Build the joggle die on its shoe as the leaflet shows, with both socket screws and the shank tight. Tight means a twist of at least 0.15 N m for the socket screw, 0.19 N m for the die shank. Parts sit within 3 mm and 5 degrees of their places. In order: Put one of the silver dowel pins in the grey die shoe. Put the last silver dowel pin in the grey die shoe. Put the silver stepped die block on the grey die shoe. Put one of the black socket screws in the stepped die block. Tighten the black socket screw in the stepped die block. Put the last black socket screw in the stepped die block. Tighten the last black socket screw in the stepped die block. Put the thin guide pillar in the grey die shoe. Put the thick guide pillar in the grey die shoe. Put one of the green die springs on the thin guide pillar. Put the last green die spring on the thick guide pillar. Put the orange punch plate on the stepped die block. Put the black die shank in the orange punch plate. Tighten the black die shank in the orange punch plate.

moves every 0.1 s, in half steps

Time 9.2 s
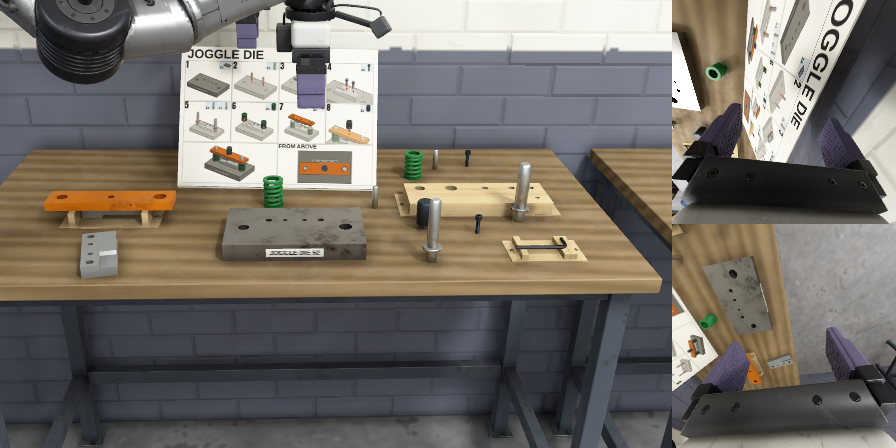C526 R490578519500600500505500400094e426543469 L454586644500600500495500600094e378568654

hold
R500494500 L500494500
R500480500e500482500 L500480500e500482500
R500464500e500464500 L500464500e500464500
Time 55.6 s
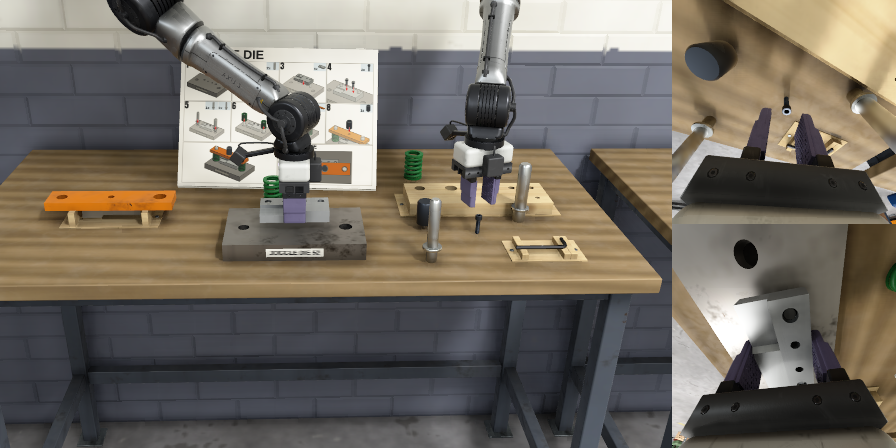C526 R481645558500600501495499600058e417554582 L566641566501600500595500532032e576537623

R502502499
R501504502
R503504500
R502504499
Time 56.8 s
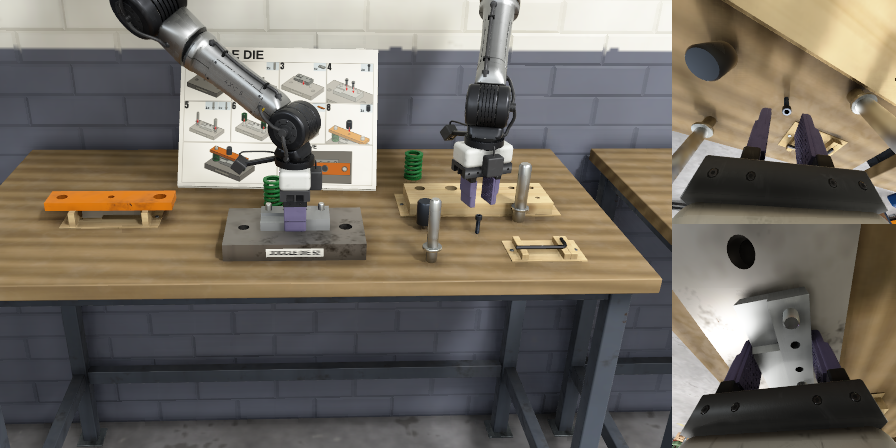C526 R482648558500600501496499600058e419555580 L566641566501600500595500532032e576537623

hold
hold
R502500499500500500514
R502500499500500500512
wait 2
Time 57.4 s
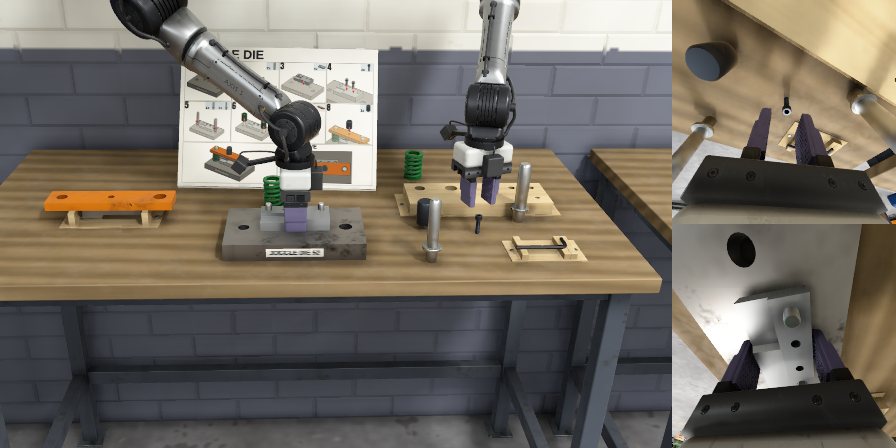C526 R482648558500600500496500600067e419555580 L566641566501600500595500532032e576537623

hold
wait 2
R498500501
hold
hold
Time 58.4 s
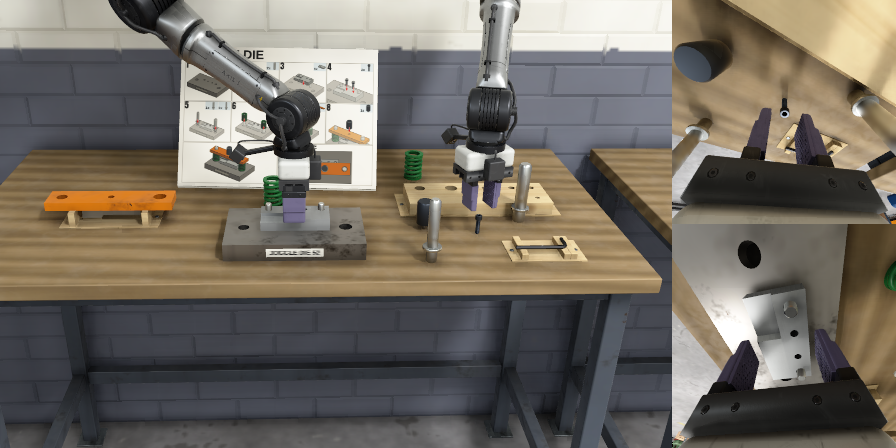C526 R481641558500600501495499600070e417553583 L567643566501600500595500532032e576538622

R448426474500488500500e431482514 L503530498
R430432460500484500500e417488499 L502528496
R421446451500482500500e416492488 L502522499500500500468
R418460447500482500500e415494476 L503512500
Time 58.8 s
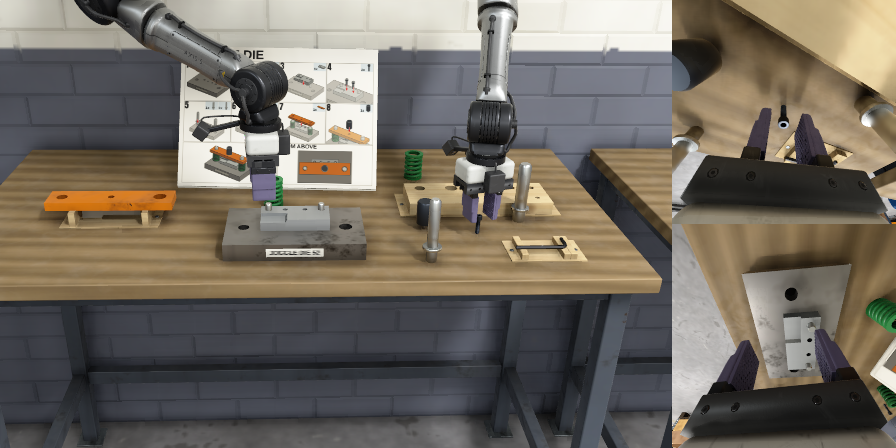C526 R466628549500600501483499599070e401550584 L567649566501600500595500532032e574541619

R413470447498480501500e413494467
R412476446498480501500e413492460
R412480446501478502500e414490455
R412478449500478500500e413484453
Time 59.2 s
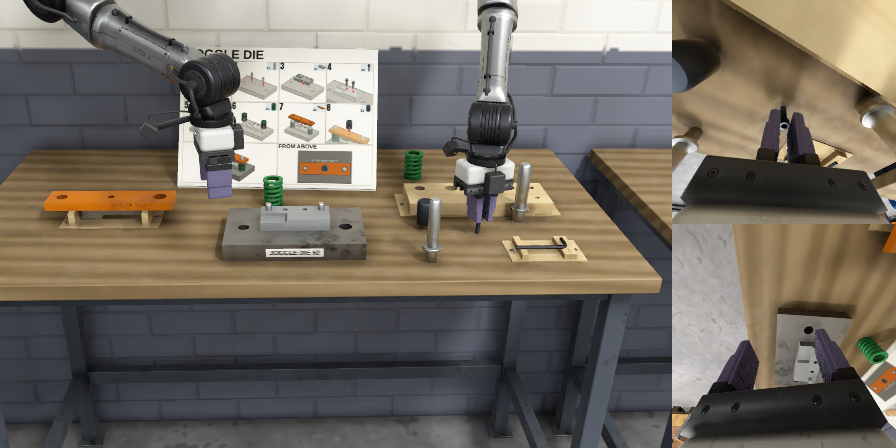C526 R447623538500600500468500595070e383548576 L567649566501600500595500532012e574541619

R410474450500480500500e410476450
R409474451500480500500e412470446
R416478451500482500500e418466444
R433482460500484500500
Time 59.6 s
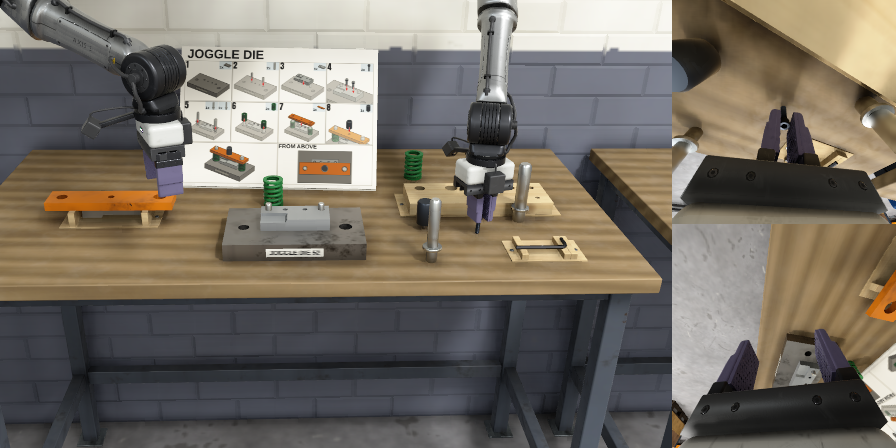C526 R429618527500600500455500590070e364542565 L567649566501600500595500532012e574541619

R454486472500490500500
R478494487501494502500
hold
hold
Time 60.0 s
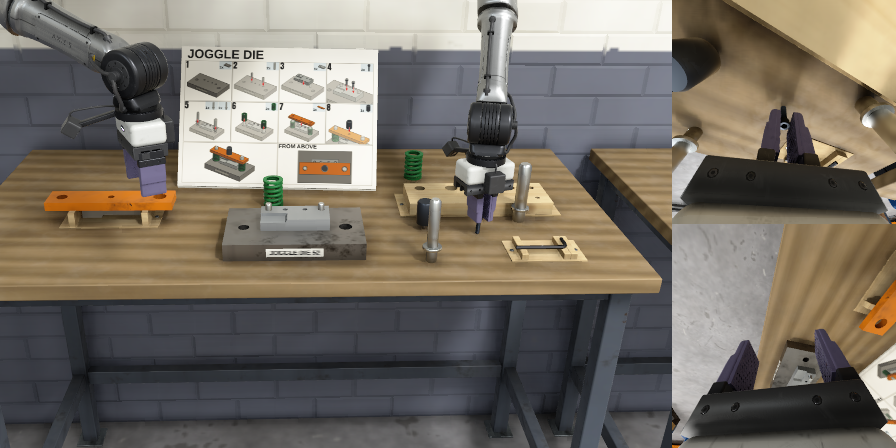C526 R424616525500600501452499588070e358539560 L568649566501600500595500532012e574541619

hold
hold
Le524494489
Le545488477
R500500500 Le553486471
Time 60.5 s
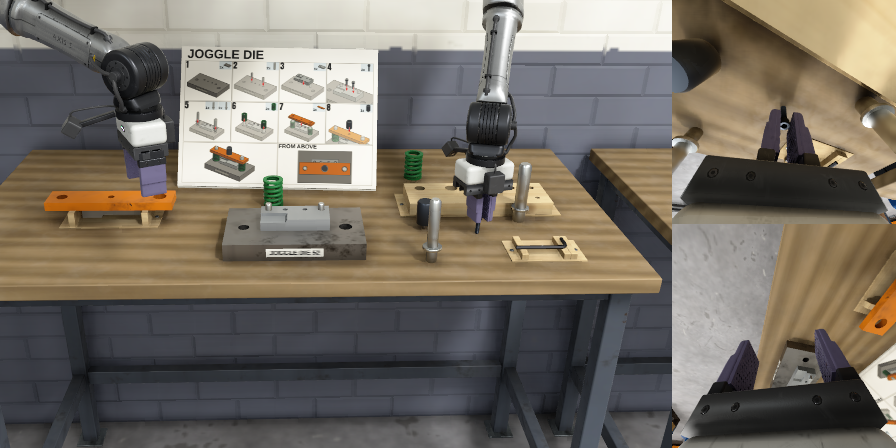C526 R425616525499600501452499588070e358539560 L567649566501600500595499532012e579540617

Le549486469
Le545486467
Le542488466
Le539490466
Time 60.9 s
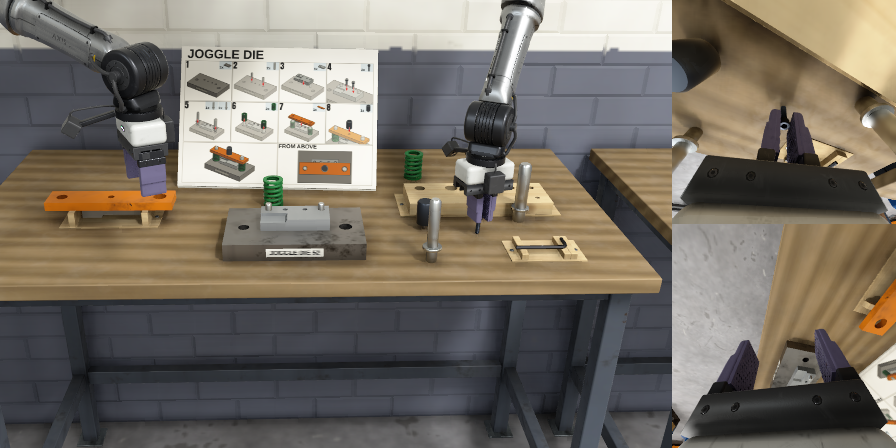C526 R424617525499600501452499588070e358539560 L567649566501600499595499532012e588537610

L500492500e536486471
L500468500e533474488
L496444501500498500500
L483424500500492500500
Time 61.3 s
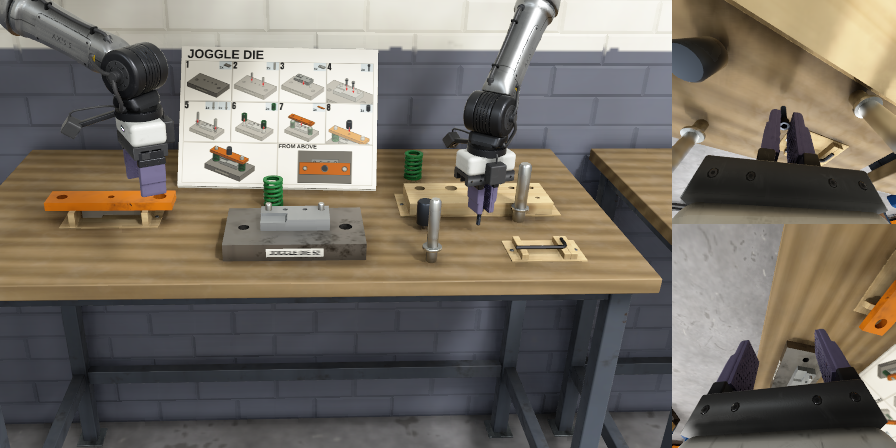C526 R424617525499600501452499588070e358539560 L567643566501600500594499533012e595532607

L462420496500482500500
L431440494500468500500
L405464493500456500500
L388480494500448500500
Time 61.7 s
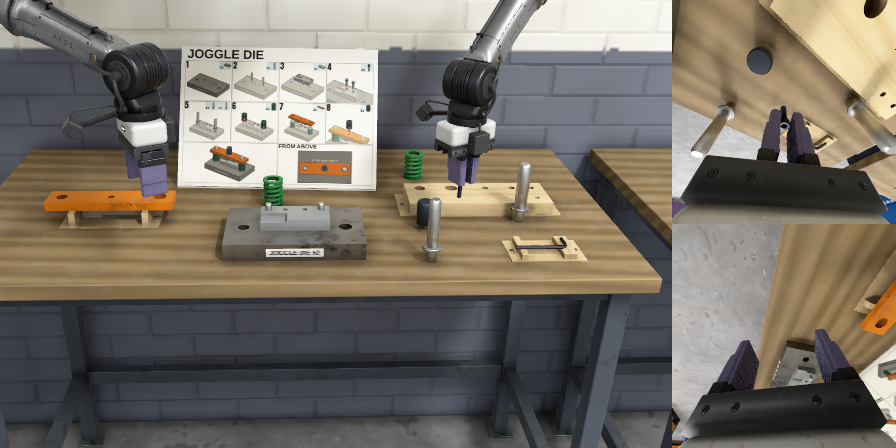C526 R425617525499600501452499588070e358539560 L554630565501600500585499552012e592531614

L386490495500446500500e405552541
L389498495500446500500e397552537
L394500494500448500500
L395500496500448500500
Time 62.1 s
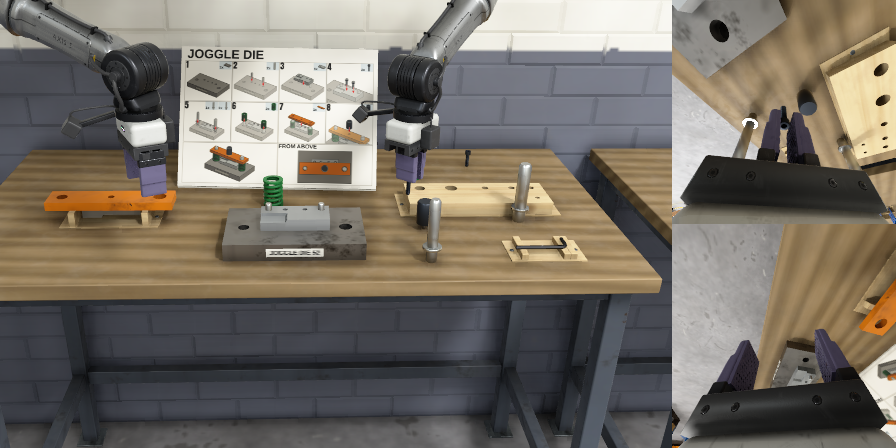C526 R424617525499600501452499588070e358539560 L531628564501600500558499581012e570541622

L393498497500448500500
L396496498500446500500e389524518
L395494496500446500500e392516513
L395496493500448500500e381510511
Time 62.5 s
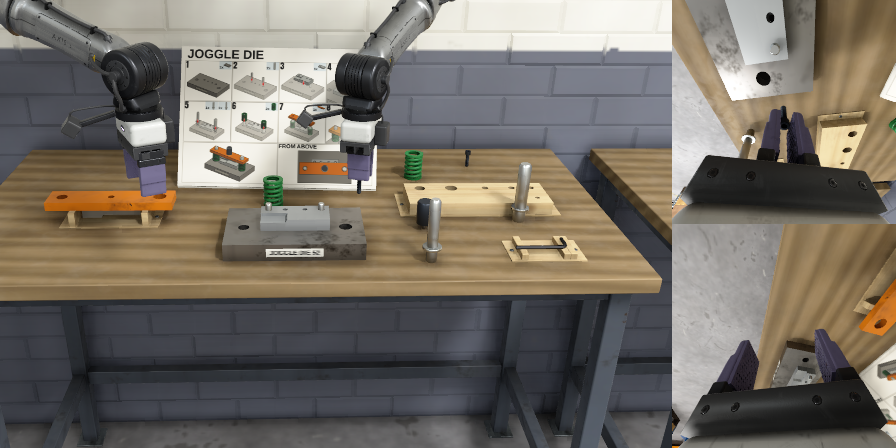C526 R425616525499600501452499588070e358539560 L508628563501600501522499598012e545547627

L394498494498448501500e372502508
L398498494500448500500e375494506
L406498495500450500500e384488499
L415506496500456500500e400486493
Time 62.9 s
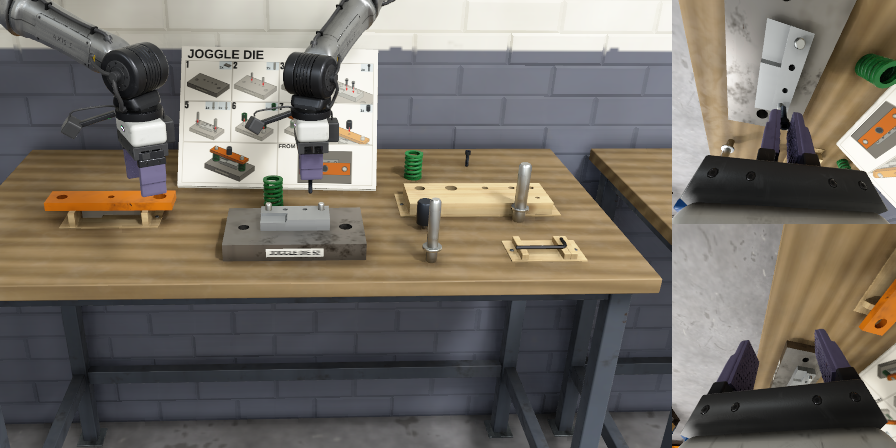C526 R424616525499600501452499588070e358539560 L486627562500600501483499599012e519546628

L432514499500466500500e422488489
L462522499500482500500e460498487
L488524501e490506490
L503516500
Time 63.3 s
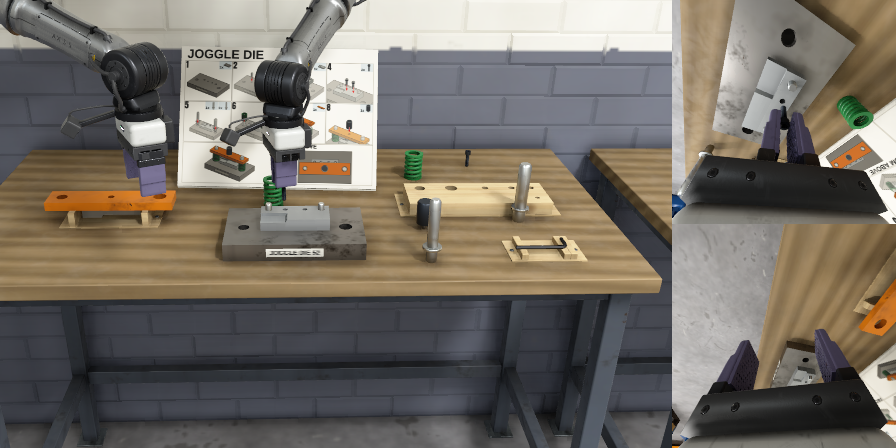C526 R424617525499600501452499588070e358539560 L477632562500600501468499595012e508545625

L503506500498500501500
L500500500
hold
hold
hold
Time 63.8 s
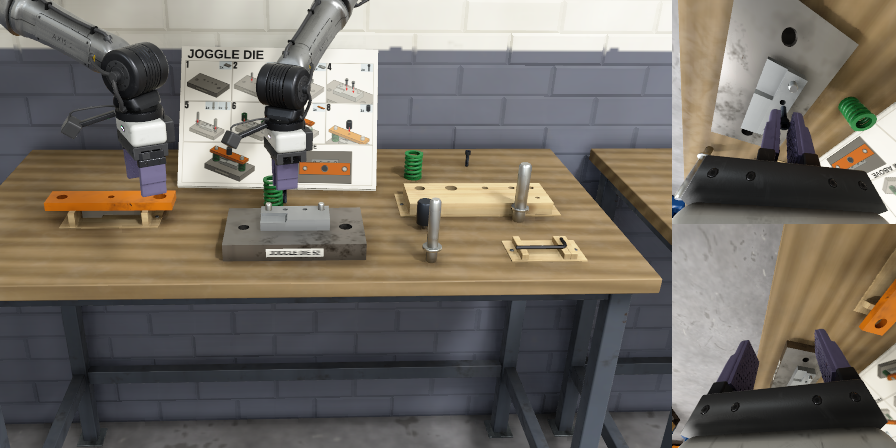C526 R424616525499600501452499588070e358539560 L477632562500600500468500595012e509546625

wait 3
L500502500
L499506498
L500510497
L500510497
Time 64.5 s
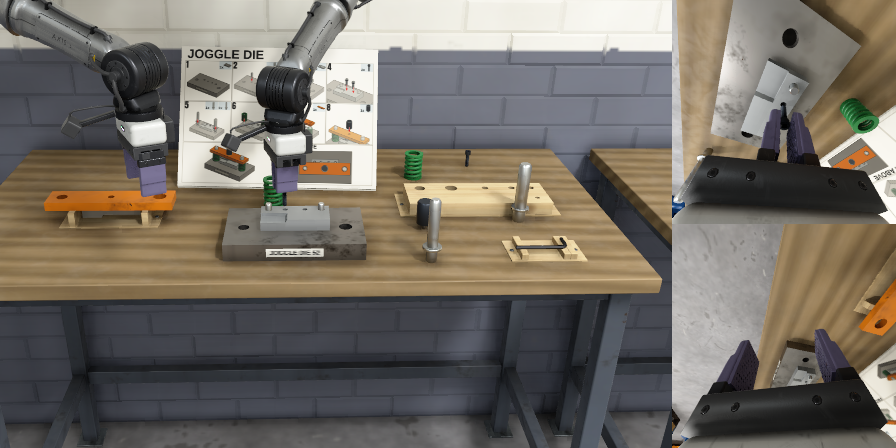C526 R424616525499600501452499588070e358539560 L477634561500600500468500595012e509546625

L502510499
L500510500
L498510501
L498512501
